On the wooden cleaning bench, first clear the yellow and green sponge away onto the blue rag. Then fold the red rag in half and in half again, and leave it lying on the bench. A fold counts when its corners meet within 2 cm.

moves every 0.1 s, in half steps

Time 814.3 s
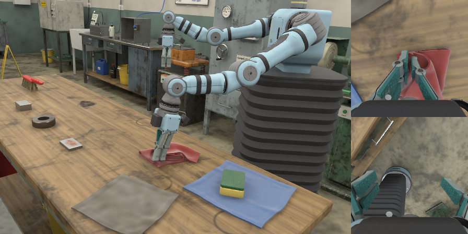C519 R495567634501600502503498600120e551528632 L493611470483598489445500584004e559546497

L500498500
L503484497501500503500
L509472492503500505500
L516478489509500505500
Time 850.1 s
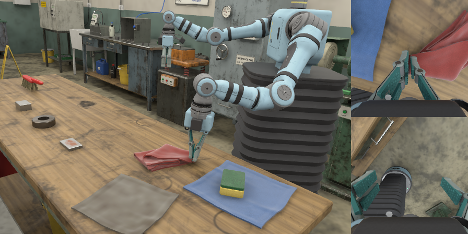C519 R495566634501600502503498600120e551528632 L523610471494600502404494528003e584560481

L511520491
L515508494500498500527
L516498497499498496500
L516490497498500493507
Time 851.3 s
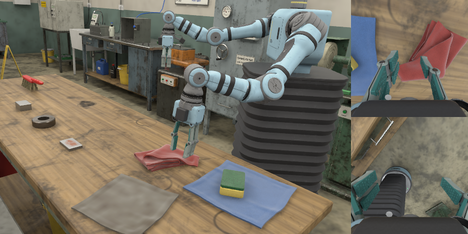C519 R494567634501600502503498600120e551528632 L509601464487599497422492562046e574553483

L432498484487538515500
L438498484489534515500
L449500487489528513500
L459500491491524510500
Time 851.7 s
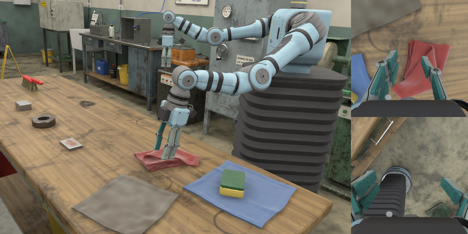C519 R494567634501600502503498600120e551528632 L497601461478597495439490579048e565546487

L475500492494514506500
L491500497497504503505
hold
L500498500499500502500
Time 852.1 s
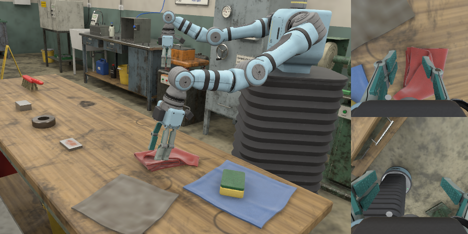C519 R494567634501600502503498600120e551528632 L492602460475597494447491584053e563544488

L500500500499500502497
L500500500
hold
hold
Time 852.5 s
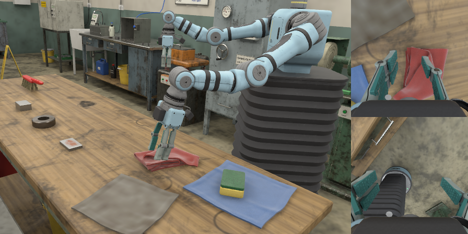C519 R495566634501600502503498600120e551528632 L492602460474596494447491584050e563544488

L501500496511504510500
L504502493521508520500
L508502490525510525500
L508502490527512528500
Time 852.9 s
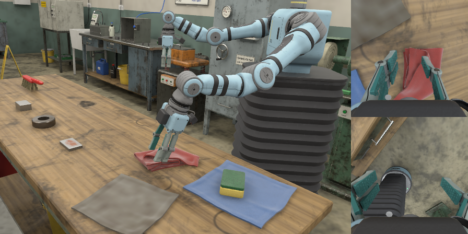C519 R494567634501600502503498600120e551528632 L492602460465594504452478585050e569546482

L508500490527512526500
L505500491523510520500
L502498494513504513500
hold
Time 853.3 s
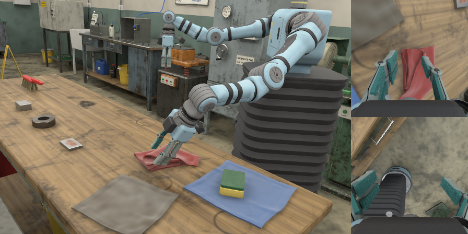C519 R495566633501600502503498600120e551528632 L493602458451584524464455582050e572545477

hold
hold
L518498504499488491503
L537496510497476482496
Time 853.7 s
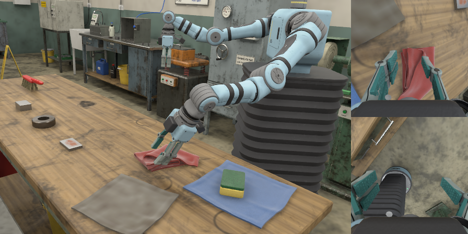C519 R494567634501600502503498600120e551528632 L494602458451584523462456581050e575547476

L554496516497468478500
L561498520498462474496
L565500521499460472500
L564504523501460471500
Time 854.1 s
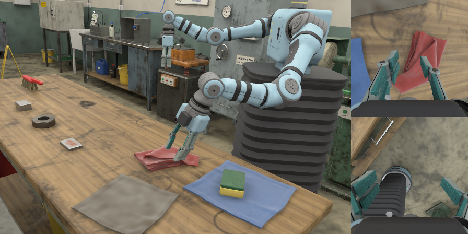C519 R495566634501600502503498600120e551528632 L508601462464593507432469566045e587554474

L560508522505460472500
L558512523507460473496
L549516523508464475500
L545516523507466479500
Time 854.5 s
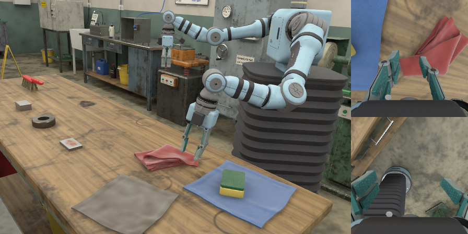C519 R495567634501600502503498600120e551528632 L521604467481598501411482541041e590557474

L538514519506472483500
L532512513507478485500
L519508506505486491500
L508504503502494494503
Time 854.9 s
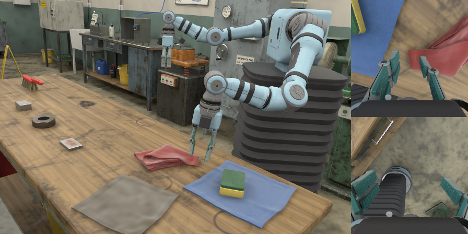C519 R495566634501600502503498600120e551528632 L527606470489599502404489526041e592558475

L502500501501500498500
hold
L500500500500500500496
hold
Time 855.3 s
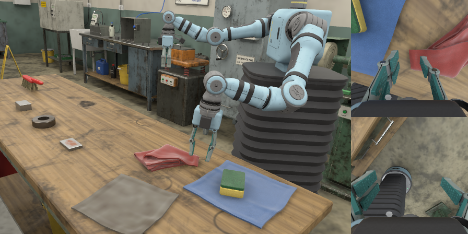C519 R495567634501600502503498600120e551528632 L527606470491600503404490525042e591558475

hold
hold
L497512501501496504500
L495524503501492509497
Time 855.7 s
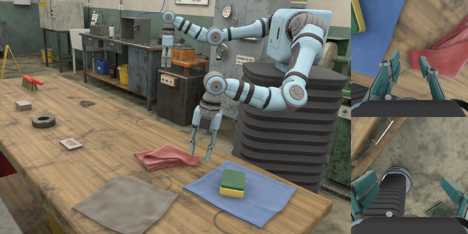C519 R495566634501600502503498600120e551528632 L527607470490599503404490524040e592559475

L497526501503490509500
L497524501503490509500
L497522501501492509500
L497518501499494508489
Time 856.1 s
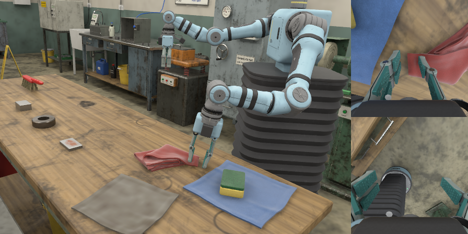C519 R495566634501600502503498600120e551528632 L526612470483599504403483517037e595560475

L496510501501496504500
L491504503501498503487
L487504502
L487504502500500500490
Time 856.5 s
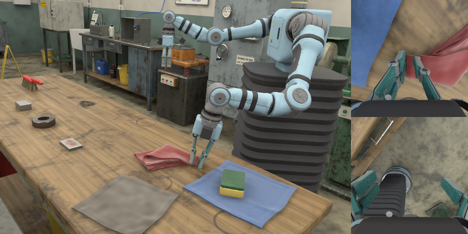C519 R495566634501600502503498600120e551528632 L525614470481598504403480515017e595561476

L487502500
L489500501
L493500502
hold
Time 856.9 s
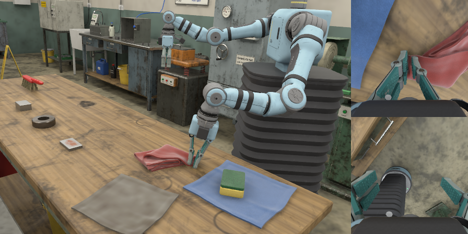C519 R495567634501600502503498600120e551528632 L522615471481598504403481515008e592561478

hold
L500500500500500500495
hold
hold
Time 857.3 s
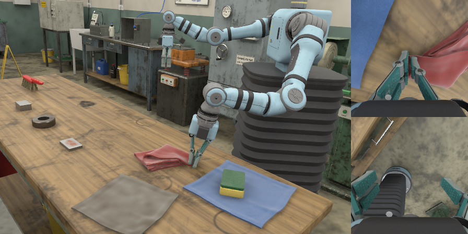C519 R495566634501600502503498600120e551528632 L522614471481598504403481515004e592561478

hold
L500498500500502500500
L495486496498510499500
L489472494499518497500
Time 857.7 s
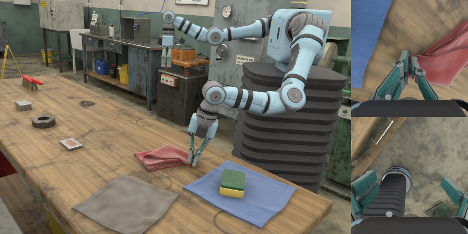C519 R495566634501600502503498600120e551528632 L522612470481598504404481520004e592561478

L487466496499522496500
L487466500499522496500
L491478501499516497500
hold
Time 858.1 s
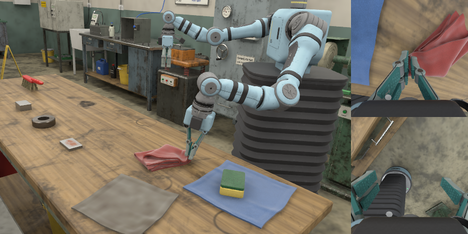C519 R494567634501600502503498600120e551528632 L519607470484599506407483532004e587558478

hold
hold
L489488496497510501500
L476476496495522503500
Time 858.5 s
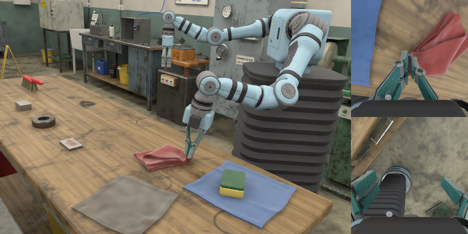C519 R495566633501600502503498600120e551528632 L517605469484599506409483538004e585558478

L466468495494530506500
L461468496493532508500
L459470497495534509500
L458476501495536509500
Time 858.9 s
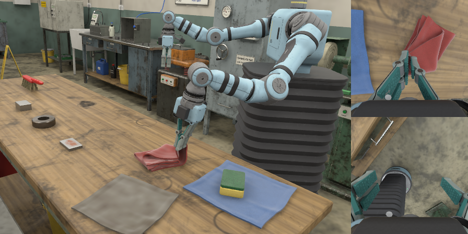C519 R494567634501600502503498600120e551528632 L509599469481598507422480560003e578554480

L458482501494534511500
L458488499494534513500
L457496496493532515500
L460506495492530516500
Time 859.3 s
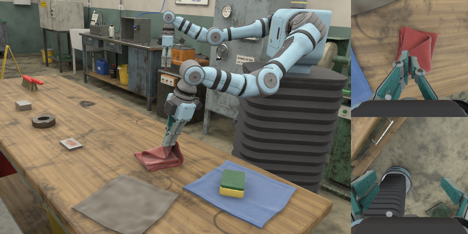C519 R495567634501600502503498600120e551528632 L499597468474596509442477578003e571550483

L465514492491528516500
L470520490489522515500
L477524492489516515500
L485524495489510513500
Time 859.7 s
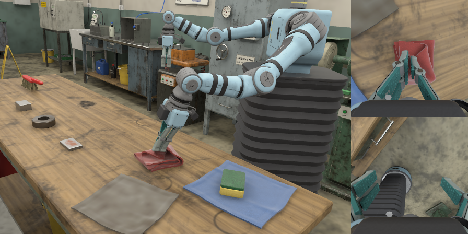C519 R494567634501600502503498600120e551528632 L493601467467594508457478587003e569549485

L492514497491506508500
hold
hold
L511502493511496506500
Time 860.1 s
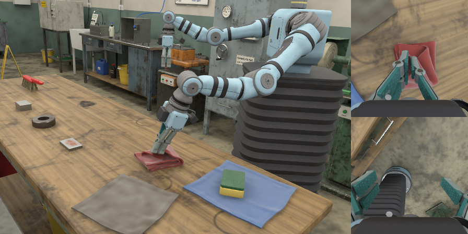C519 R495566634501600502503498600120e551528632 L492603467464593505460480589003e570551485

L519502487520494511500
L523504482523496514500
L522506478523496514500
L516508478523496514500
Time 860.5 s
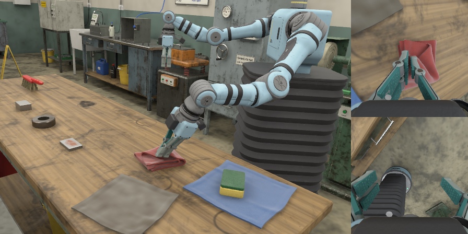C519 R495566634501600502503498600120e551528632 L496604463456588518459463583003e578552478

L510508482519498513500
L506506489510498508500
L501502496
hold
hold
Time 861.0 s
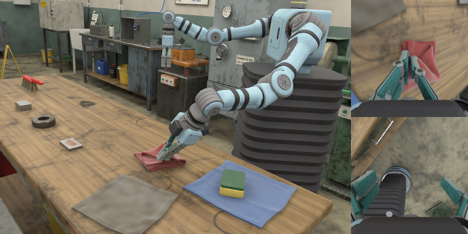C519 R494567634501600502503498600120e551528632 L498605460450583525461453579003e579551476

L511498506497492495500
L522498509497484491500
L532498513496480488500
L535498516497476484500
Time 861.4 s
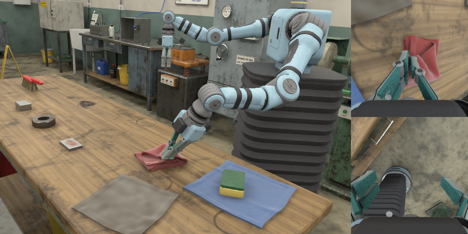C519 R494567634501600502503498600120e551528632 L501605462453586518452457577003e586554474

L534498518498474480500
L532500517498474480500
L531502514498474480500
L531504514501472479500
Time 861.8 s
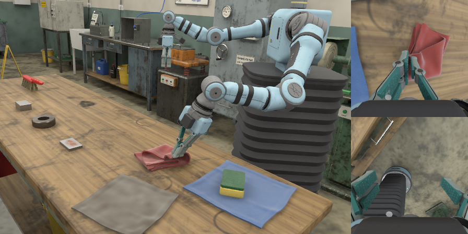C519 R495567634501600502503498600120e551528632 L509605465463593506431468565003e589557475

L529504514502472480500
L529504514502472480500
L529506514504470480500
L527510513504472480500
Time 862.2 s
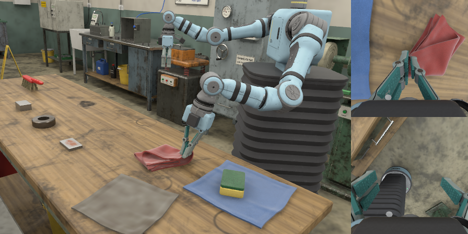C519 R495566634501600502503498600120e551528632 L516606468476597501414478547003e589559477

L525512513506474481500
L523514512506476483500
L522516511504480487500
L520516511504482489500
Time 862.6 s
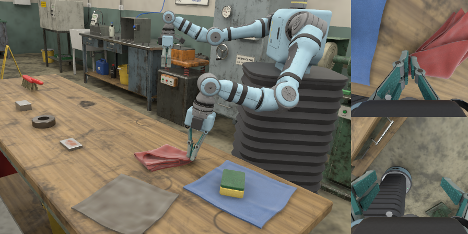C519 R494567634501600502503498600120e551528632 L521608471486599501406487532003e587560480

L518516508503484491500
L515512507503488492514
L516508503501494496512
L517504499501498498524
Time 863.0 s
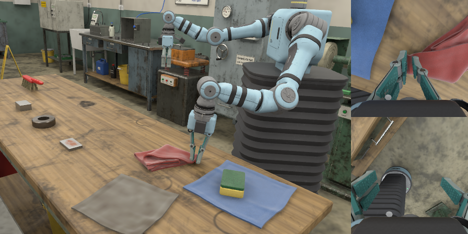C519 R494567634501600502503498600120e551528632 L525612473492600502403492521015e588561480

L516502497
L516500495500500500528
L516494497
L511488497500502500505
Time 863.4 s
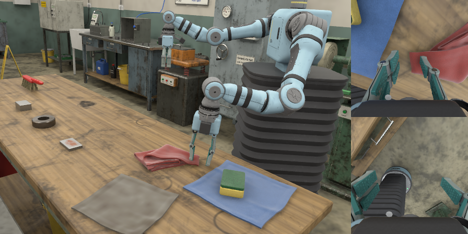C519 R495566634501600502503498600120e551528632 L528612472492600502403492521044e592561478

L491470497497512501500
L470452496493520502503
L456452494491526503500
L447462489491532503500
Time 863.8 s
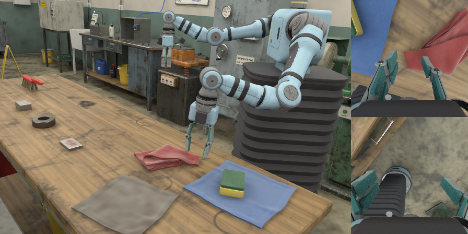C519 R495566634501600502503498600120e551528632 L525604471491600499406491532050e587559478

L442478483490534505500
L442494483491534510500
L443500481491534510500
L442502479491534510500
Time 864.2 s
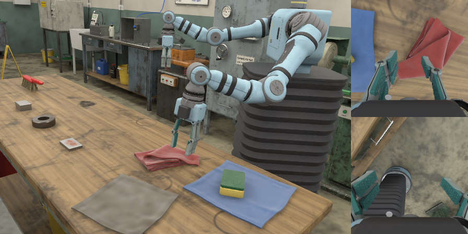C519 R494567634501600502503498600120e551528632 L512600467486599496417490555050e576555483

L440504478490534511500
L445504482490532511500
L449502481491530510500
L455502483491526510500
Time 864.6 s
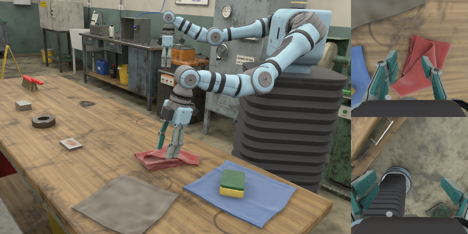C519 R494567634501600502503498600120e551528632 L498601462478598496437489577050e567548486

L464500488491520508500
L470500490494516506500
L483500494496510505500
hold
